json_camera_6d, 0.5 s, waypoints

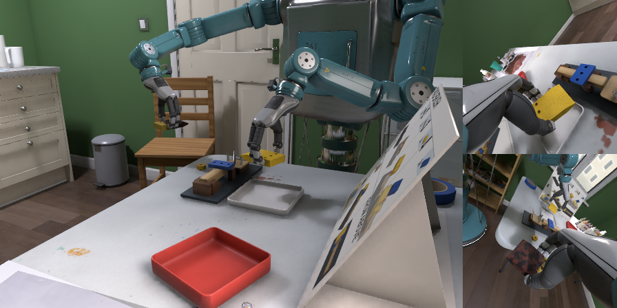R -192 -97 1136, 2 95 31, 60 23 -76, 51, tips 16 13 125, 21 78 125, 4 78 125. L 82 2 857, 2 95 30, 69 -23 69, 51, tips 15 -13 124, 21 -79 126, 4 -80 125. Base. Camera 1098, -2 -95 -30
{"right": {"position": [-0.192, -0.097, 1.136], "rotation": [0.796, -0.198, 0.572, 0.605, 0.234, -0.761], "gripper": 0.051, "thumb": [0.016, 0.013, 0.125], "index": [0.021, 0.078, 0.125], "middle": [0.004, 0.078, 0.125]}, "left": {"position": [0.082, 0.002, 0.857], "rotation": [-0.722, -0.192, 0.665, 0.692, -0.227, 0.685], "gripper": 0.051, "thumb": [0.015, -0.013, 0.124], "index": [0.021, -0.079, 0.126], "middle": [0.004, -0.080, 0.125]}, "base": [0.000, 0.000, 0.000]}

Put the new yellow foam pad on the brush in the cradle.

{"right": {"position": [-0.192, -0.097, 1.136], "rotation": [0.796, -0.198, 0.572, 0.605, 0.234, -0.761], "gripper": 0.036, "thumb": [0.016, 0.033, 0.122], "index": [0.021, 0.067, 0.124], "middle": [0.004, 0.070, 0.123]}, "left": {"position": [0.070, -0.014, 0.879], "rotation": [-0.461, -0.260, 0.848, 0.887, -0.154, 0.435], "gripper": 0.036, "thumb": [0.015, -0.030, 0.122], "index": [0.020, -0.068, 0.124], "middle": [0.004, -0.073, 0.124]}, "base": [0.000, 0.000, 0.000]}
